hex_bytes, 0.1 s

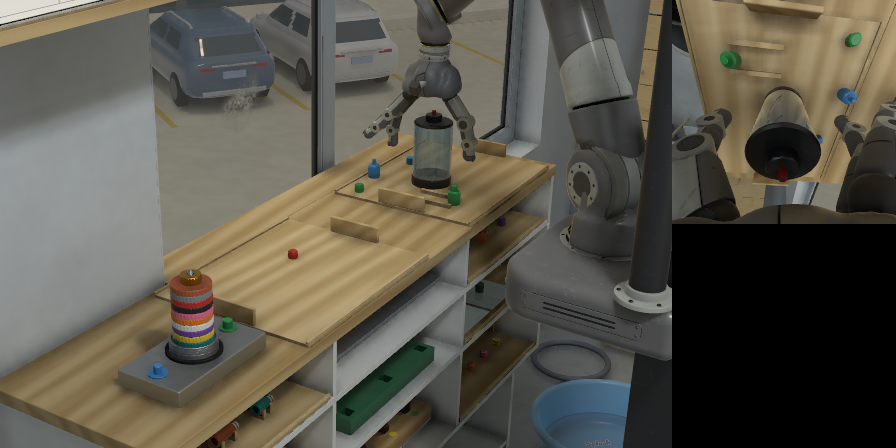R 194 719 2089, 0 100 0, -87 0 50, 144, tips 0 -85 175, 30 122 159, 0 82 178, -30 125 156. Base. Camera 812, 0 39 92, 100 -1 0

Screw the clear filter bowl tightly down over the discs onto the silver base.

7D77FA8018008008000D7800800800800800800800800800800800800800800800
